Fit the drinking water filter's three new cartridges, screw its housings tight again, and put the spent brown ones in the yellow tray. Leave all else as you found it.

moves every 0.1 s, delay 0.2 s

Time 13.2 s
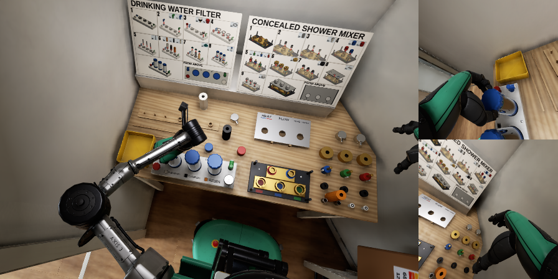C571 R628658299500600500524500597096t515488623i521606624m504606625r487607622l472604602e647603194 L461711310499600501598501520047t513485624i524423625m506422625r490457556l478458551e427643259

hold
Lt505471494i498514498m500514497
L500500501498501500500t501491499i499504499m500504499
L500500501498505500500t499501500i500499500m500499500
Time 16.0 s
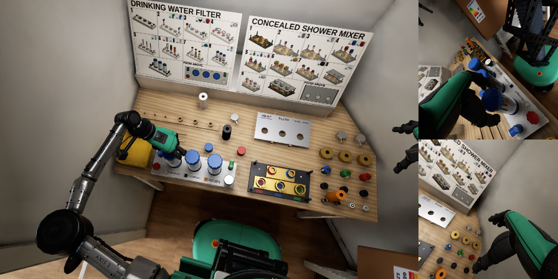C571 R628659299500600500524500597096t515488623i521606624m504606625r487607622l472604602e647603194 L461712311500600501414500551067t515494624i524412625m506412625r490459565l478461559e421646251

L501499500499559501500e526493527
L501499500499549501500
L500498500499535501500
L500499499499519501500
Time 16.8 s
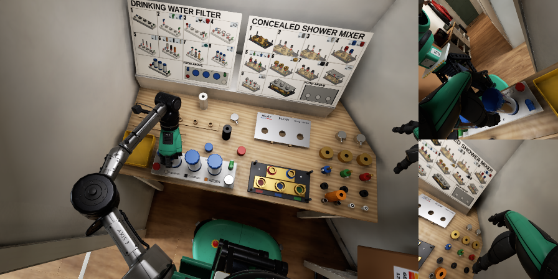C571 R628659299500600500524500597096t515488623i521606624m504606625r487607622l472604602e647603194 L462711311500600499507501600067t515494624i524412625m506412625r490459565l478461559e433643264

Lt500491500i500508500m500508500
L500500499500498500500t500487500i500512500m500512500
L500500499500495500500t500488500i500512500m500512500
L500500500500491500500t501496500i500501500m500501500
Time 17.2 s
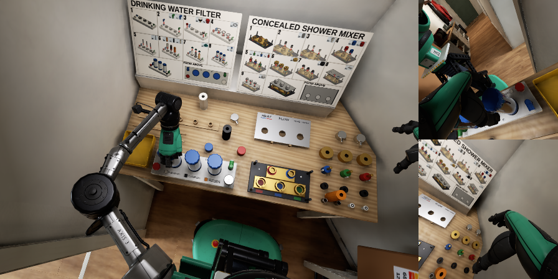C571 R628659299500600500524500597096t515488623i521606624m504606625r487607622l472604602e647603194 L462711311500600499507501600056t515488624i524417625m506418625r490459565l478461559e433643264

L500500500500482500500t502479496i499508498m500508497r500500498l501500498
L500500500500472500500t504462490i498516497m499516495r500500497
L500500500500458500500t505458486i498520496m499519493l501500497e486502487
L500500499500447500500t505456485i498523495m499522493r500500497
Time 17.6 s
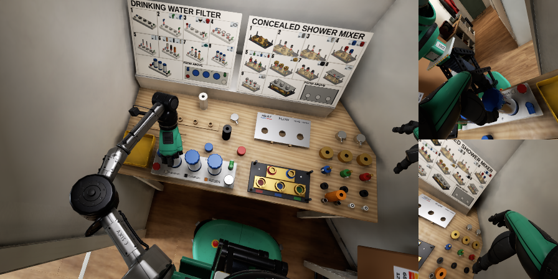C571 R628659299500600500524500597096t515488623i521606624m504606625r487607622l472604602e647603194 L462711311499600499487500599049t514485624i524421625m507421625r490459564l479461558e431644262

L500500499500441499500i498524495r500500497l500500498
L500500499500440499500l500500498
L500500499500440499500r500500497l500500498
L500500499500440500500
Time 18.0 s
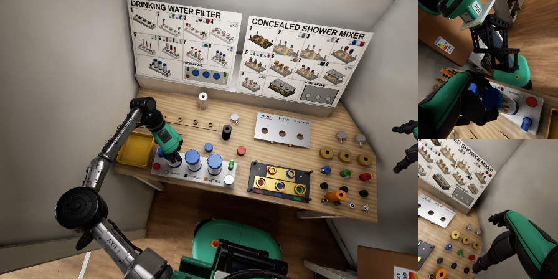C571 R628659299500600500524500597096t515488623i521606624m504606625r487607622l472604602e647603194 L461711312500600499414500552047t515484624i524422625m506422625r490460560l479461555e421646250

L500500499501440500500t505456484r500499497l500499498
L501500499501441499500
L501500499501446499500e489507455
L501500500501451499500t506457485i497522495r499499499l500499499
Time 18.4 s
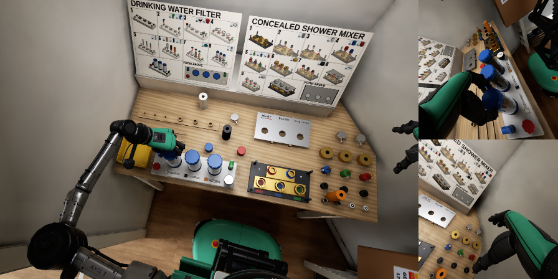C571 R628659299500600500524500597096t515488623i521606624m504606625r487607622l472604602e647603194 L461711312500600499403499477047t514484624i525422625m506422625r491459558l479460553e411648229

L502500500501455500500
Re501500500 L502500500501457500500m500520494r499499499l500499499e498502483
L502500500501459500500
L502500501501458500500t506458486i498521496r500499499
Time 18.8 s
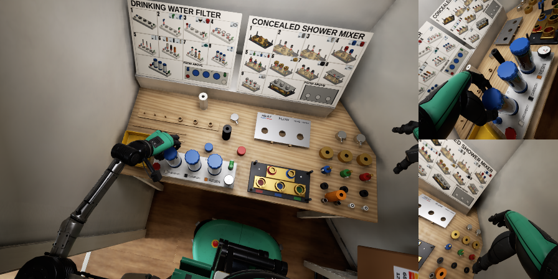C571 R628658299500600500524500597096t515488623i521606624m504606625r487607622l472604602e647603194 L460711311500600500442500418047t514485624i524422625m506422625r490458557l478459552e409650217

L502500501500456500500
L502500501500455501500
L502501501500450501500
L502500502500444501500
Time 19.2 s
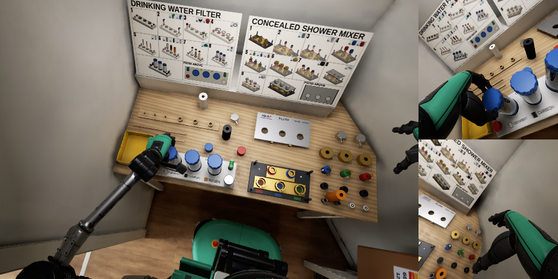C571 R627658299500600500524500597096t515488623i521606624m504606625r487607622l472604602e647603194 L460711311501600500502500400047t514485624i524422625m506422625r490457556l478458551e409649221

L502500502500441501500t507459487i497520496m500519495
L502501502500440501500e525493561
L501501503500440502500
L501500503499440502500e531492550
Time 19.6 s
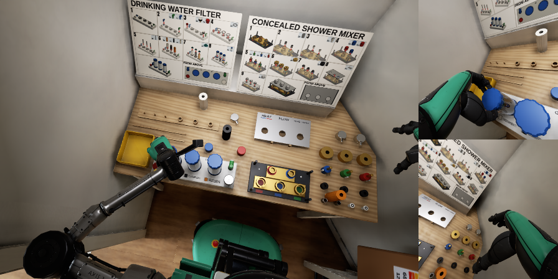C571 R628658299500600500524500597096t515488623i521606624m504606625r487607622l472604602e647603194 L460711310501600501575500434047t513485624i523422625m506422625r490457556l478458551e416647242

L501500503499449501500
L501500503499462501500t508459487
L500500502499478500500
L500500502500491500500
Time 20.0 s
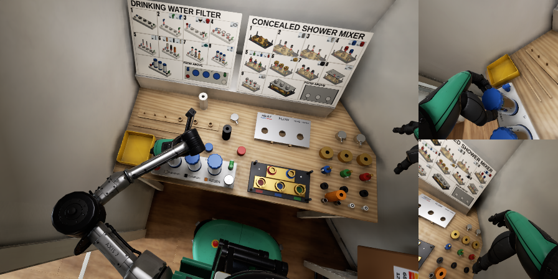C571 R628659299500600500524500597096t515488623i521606624m504606625r487607622l472604602e647603194 L461710310499600501600501507047t513484624i523422625m506422625r490457556l478458551e426646258

hold
hold
L500500501500500500500
hold
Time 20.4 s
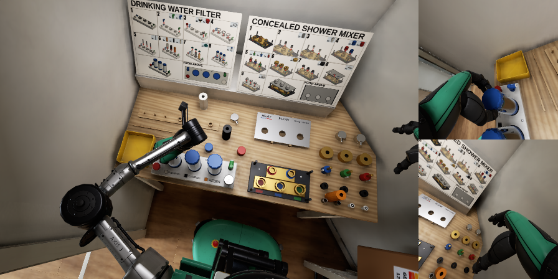C571 R628658299500600500524500597096t515488623i521606624m504606625r487607622l472604602e647603194 L461710310499600500598501521048t514484624i523421625m506422625r490457556l478458551e427646259

hold
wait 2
L500501502500501500500t503478496i499511499m500510498
L499501503500503500500t499500500i500501500m500501500
L499501503500506500500t500501500i500499500m500499500
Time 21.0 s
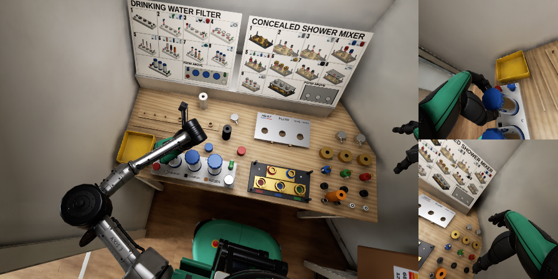C571 R628659299500600500524500597096t515488623i521606624m504606625r487607622l472604602e647603194 L461710310499600500598501521048t515485624i523421625m506422625r490457556l478458551e427646259

L500501502500510500500t500501500i500498500m500498500
L500501502500519500500t501501500i500498500m500498500
L500500501500530500500t501502500i500497500m500498500
L500499500500543500500t501509500i500492500m501492500r500501504l501502502
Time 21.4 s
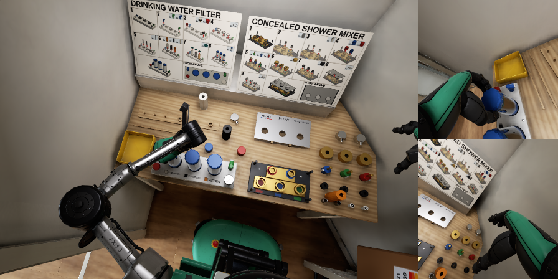C571 R628659299500600500524500597096t515488623i521606624m504606625r487607622l472604602e647603194 L461711310499600500600501510053t514487624i523419626m505420625r490457556l478458551e425646257

L500499500500554500500i500492500m501489500l501502503
L500500499501559500500t500505500i501496500m501494500r500503504l500502506
L500500499501560500500t500500499i501500500m500500499r500501505
L500500499501559500500t500499500i500502500m500503500r500501505
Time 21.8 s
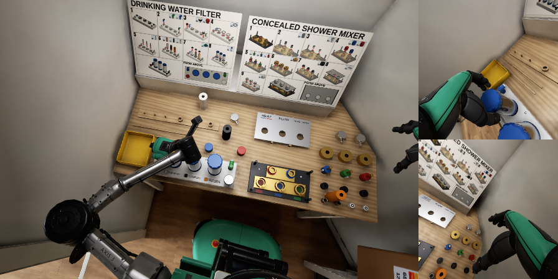C571 R628659299500600500524500597096t515488623i521606624m504606625r487607622l472604602e647603194 L461711311500600500577500436070t515496625i523411626m506410626r490459560l479461555e416647241

L500500500500557499500t500499500i500501500r500500504l501500502e487505448
L500500500500552499500l501500502
L500499500501547499500r500500502
L499499500501544499500r500500501
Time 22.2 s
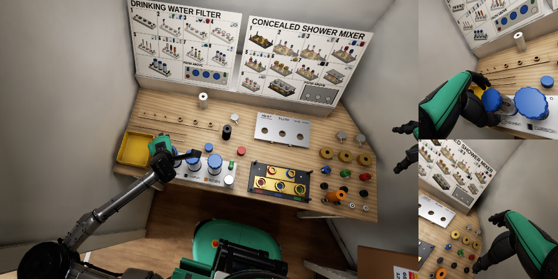C571 R628659299500600500524500597096t515488623i521606624m504606625r487607622l472604602e647603194 L461711311500600499504499400067t515494624i524413626m506413625r490460565l479461559e409649221

L499499501501542499500
L499500501500541499500
L500499501500542499500
L500500500500544499500
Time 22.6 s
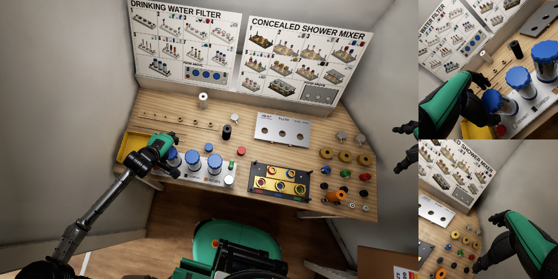C571 R628659299500600500524500597096t515488623i521606624m504606625r487607622l472604602e647603194 L461711311499600500444500417066t515494624i524413626m506413626r490460566l479461559e409648218

L501500500500547499500
L501499500499551499500
L501499500499556499500
L501499500499560499500
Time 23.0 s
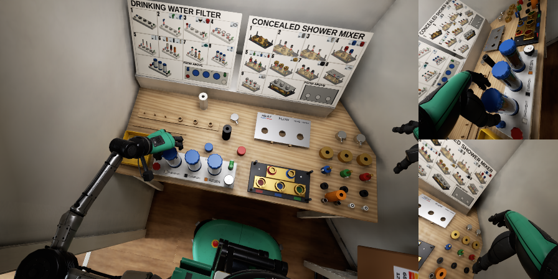C571 R628659299500600500524500597096t515488623i521606624m504606625r487607622l472604602e647603194 L461711311500600501407500463066t515494624i524413626m506413626r490460566l479461559e411648230

L501500500499561500500e525495553
L501500500499560501500
L500498500499560501500e531493545
L500500499499560501500
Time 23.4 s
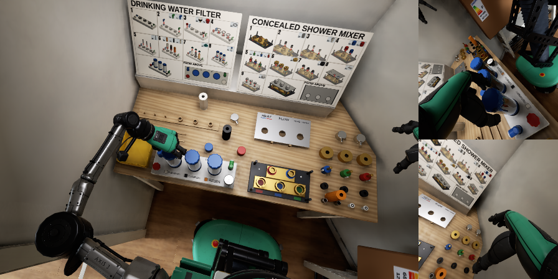C571 R628659299500600500524500597096t515488623i521606624m504606625r487607622l472604602e647603194 L462711312501600501418500557066t515494624i524413626m506413626r490460566l479461559e421646250

L500499500499560501500
L500500499499551502500
L500499499499538502500e512495511
L500499499499522501500
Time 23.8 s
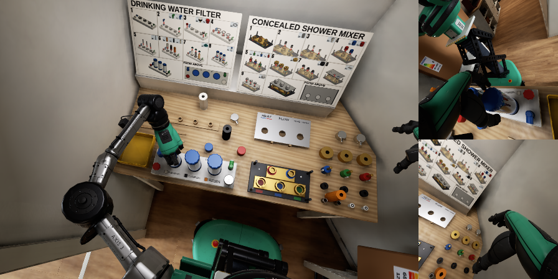C571 R628659299500600500524500597096t515488623i521606624m504606625r487607622l472604602e647603194 L462711311501600500480500598066t515494624i524413626m506413626r490460566l479461559e431645262

L500499500499509501500
hold
hold
hold
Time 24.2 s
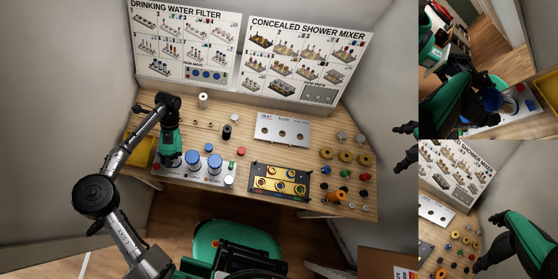C571 R628659299500600500524500597096t515488623i521606624m504606625r487607622l472604602e647603194 L462711311500600499508501600066t515494624i524413626m506413626r490460566l479461559e433644264

hold
hold
L499500499
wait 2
L500500500501499500500t500499500m500501500
L500500500501498500500t500493500i500506500m500507500
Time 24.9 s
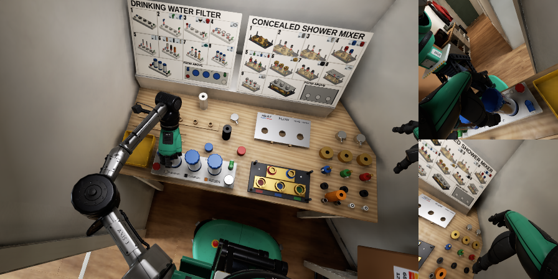C571 R628659299500600500524500597096t515488623i521606624m504606625r487607622l472604602e647603194 L461711311499600499507501600066t515494624i524413626m506413626r490460566l479461559e433644264

L500499500500495500500t500488500i500511500m500512500
L500499499500491500500t500488500i500511500m500512500
L500500499500481500500t500490500i500510500m500502500
L500500500500470500500t501486498i499505499m500507498r500500499l500500499
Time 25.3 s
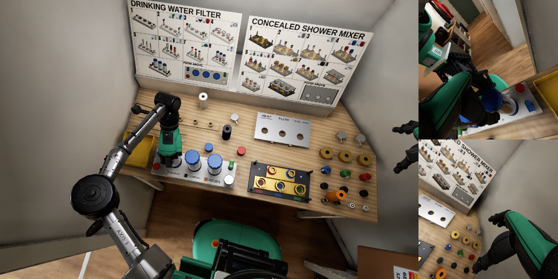C571 R628659299500600500524500597096t515488623i521606624m504606625r487607622l472604602e647603194 L462711311499600499502501600051t515487624i524420626m506421626r490460566l479461559e432645263

L500500501500457499500t503469493i498512498m499515495r500500497l500500497
L500500500500447499500t505457486i497520496m499521493l501500497e479502478
L500500500500441500500i498520496m499521493r500500497
L500500500500440500500t504456485i498524494m500524492r500500497l501499498
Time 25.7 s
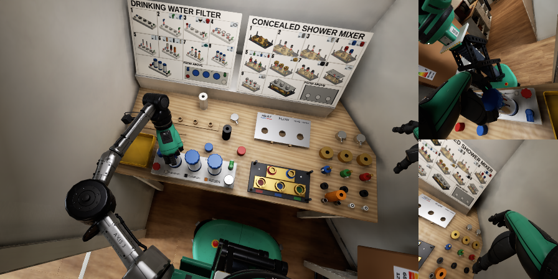C571 R628659299500600500524500597096t515488623i521606624m504606625r487607622l472604602e647603194 L461711311500600499443501582048t515484624i524421626m506422625r490460564l479461557e426646257

L500499500501440499500l501500498
L500500500501440499500r500500497l500500498
L500500500501440500500l500500498
L500500500501441500500t505458486i496522495m499522493r500499497l500500498
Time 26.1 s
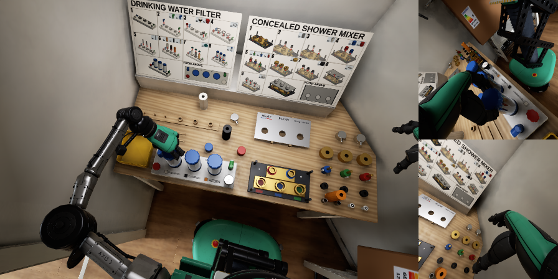C571 R628659299500600500524500597096t515488623i521606624m504606625r487607622l472604602e647603194 L461711311500600499402500518047t515484625i525422625m506422625r490460561l479460555e414648239

L500500500501447499500t505459486i496521495l500499498e490504458
L500500500501453499500t504461488i497520496m499521494r500499498
L501500501500456499500t504462488m500520494r500499498l500499499
Re501500500 L501500501500457499500i498520496l500499499e498500485
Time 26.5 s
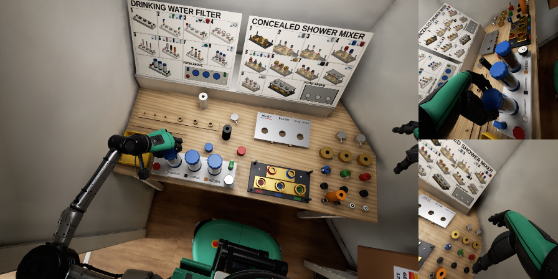C571 R628659299500600500524500597096t515488623i521606624m504606625r487607622l472604602e647604194 L461711311500600500420500440047t516485625i524422625m506423625r490459558l479460552e409649221

L501500500500458500500i498519496m500519494r499499499
L501500499500458500500
L501500500500456500500
L501500500500453500500t504463489r500498499
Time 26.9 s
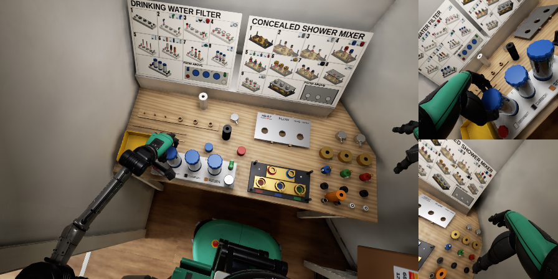C571 R628658299500600500524500597096t515488623i521606624m504606625r487607622l472604602e648604194 L460710311501600500471500404047t515485625i525423625m506423625r490458556l478459551e409648217

L501500500500448501500
L501500500499443501500
L501500500499441501500
L501500500499440501500e524496559
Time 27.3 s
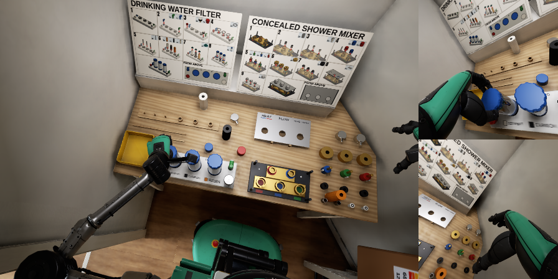C571 R628659299500600500524500597096t515488623i521606624m504606625r487607622l472604602e648604194 L460710310501600501551500414047t514485624i525423625m506423625r490457555l478459551e412648230

L501500500499439501500
L500500500499440501500
L500500500498450501500e525498535
L501500501498463501500
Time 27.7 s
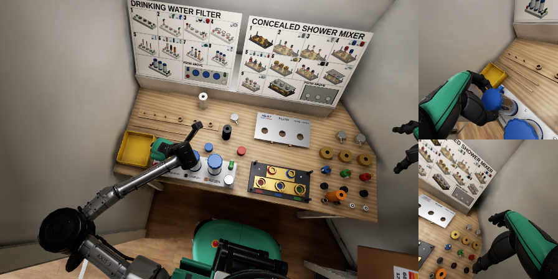C571 R628659299500600500524500597096t515488623i521606624m504606625r487607622l472604602e648604194 L461710310500600502599500485047t514485624i525423625m506423625r490457555l478459551e422647252

L500500501498479501500
Lt507463489i497518496
hold
L500500500499500500500
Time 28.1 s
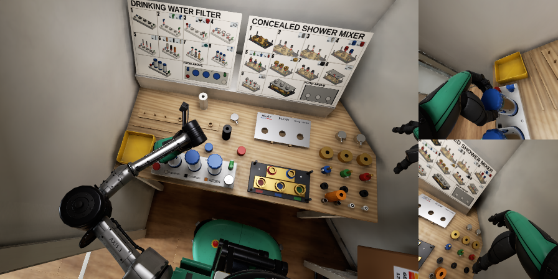C571 R628659299500600500524500597096t515488623i521606624m504606625r487607622l472604602e648604194 L461710310499600501598501520047t514485624i525423625m506423625r490457555l478459551e427647258

L500500501500500500500t506461488i497519496
L500500501
hold
hold
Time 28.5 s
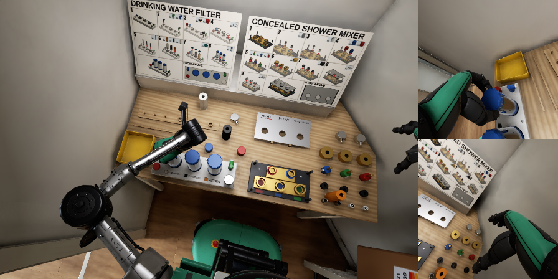C571 R628659299500600500524500597096t515488623i521606624m504606625r487607622l472604602e648604194 L461710310499600502598501520047t515485624i524423625m505423625r490457555l478459551e427647258

Lt505464490m501518495
Lt502482497i499509499m501509498
L500500501499501500500t500501500i500499500m500501500
L500500501499505500500m500499500
L501500501499510500500t500501500i500498500m500498500
L500500501499519500500t501501500i500498500m500498500
L500500501499530500500t501503500i500497500m500497500
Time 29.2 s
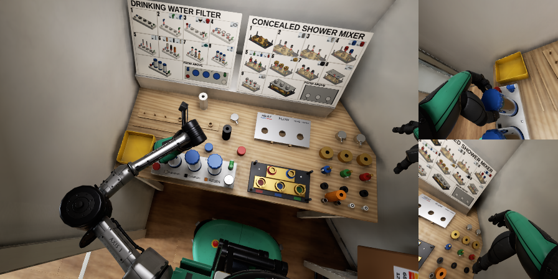C571 R628659299500600500524500597096t515488623i521606624m504606625r487607622l472604602e648604194 L461710310499600502599501516052t515488624i524421625m505421626r490457555l478459551e426647257

L500500500499543500500t500508500i500492500m501492500r500501502l501502502
L500500499500554500500i500492500m501491500r500502506l501502505
L499500498500559500500t500504500i500496500m501496500r500502504l501502505
L499499498500560500500r500503504
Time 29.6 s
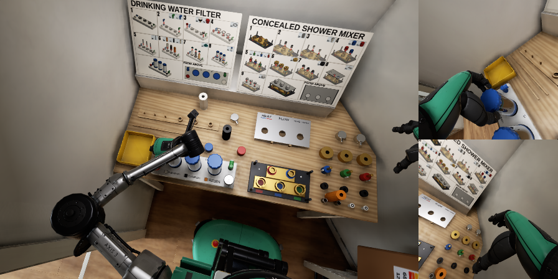C571 R628659300500600500524500597096t515488623i521606624m504606625r487607622l472604602e648604194 L461710311500600501594500465063t515493625i524414626m506415626r490457557l479460552e418648246

L500499499500559500500t500499500r500502504l500500502
L500500500500557500500l500500502e487503449
L500500500500552499500
L500499500501548498500r500500502l500500502
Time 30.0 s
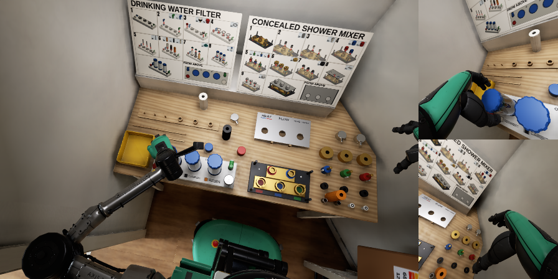C571 R628659299500600500524500597096t515488623i521606624m504606625r487607622l472604602e648604194 L461710311499600500532500405067t515495625i524412625m506413626r490461563l479461557e410648224

L501499500501545499500
L500499500500542499500r500499501
L500499501500541499500r500499501
L501499501500542499500
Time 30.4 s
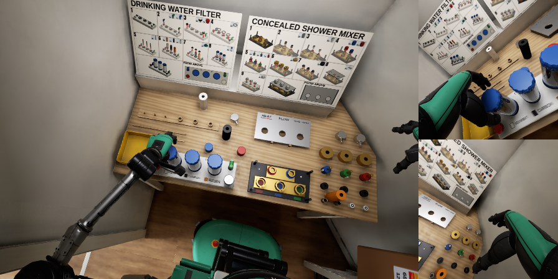C571 R627658299500600500524500597096t515488623i521606624m504606625r487607622l472604602e648604194 L461710311499600500463500407067t515494625i524412625m506413626r490461565l478461559e409648217

L501499500500545499500
L501499500499548499500
L501499500499552499500
L502499500499557499500
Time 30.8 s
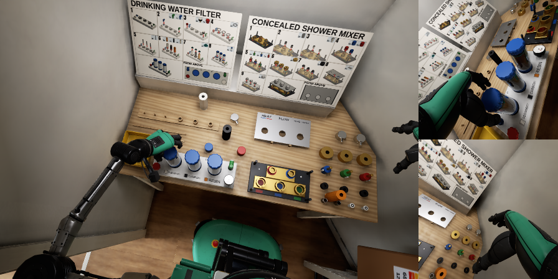C571 R627658299500600500524500597096t515488623i521606624m504606625r487607622l472604602e648604194 L461710311500600500410500456067t515494625i524412625m506413626r490460566l478461559e410648226

L502499500499559500500e520497552
L502499500499560500500
L501499500499560500500e528494548
L501501499499560500500
